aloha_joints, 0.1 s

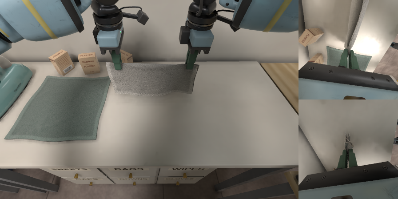R joints 131 25 -95 81 -79 92 -35, 575 -129 986, 0 0 -100, -100 0 0, 6. L joints 123 20 -82 78 92 -100 -32, 575 99 986, 0 0 -100, -100 0 0, 7. Torso joints 382. Base. Head 0 52. Camera 199 0 1277, 62 0 -78, 0 -100 0
[2.150, 0.358, -1.439, 1.364, 1.611, -1.738, -0.556, 0.06, 2.289, 0.432, -1.656, 1.405, -1.382, 1.610, -0.603, 0.06, 0.382, 0.000, 0.000, 0.000, -0.001, 0.900]

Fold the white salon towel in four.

[2.146, 0.368, -1.439, 1.393, 1.604, -1.731, -0.539, 0.07, 2.288, 0.445, -1.658, 1.440, -1.391, 1.598, -0.582, 0.04, 0.382, 0.000, 0.000, 0.000, 0.001, 0.900]
